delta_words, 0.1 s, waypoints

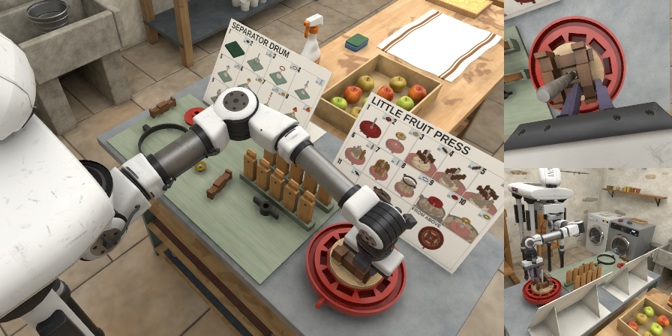R 271 803 415, 15 97 17, 70 1 -72, 27. Base. Camera 931, 1 75 66, 100 -2 0

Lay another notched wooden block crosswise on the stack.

R up 2 close 1
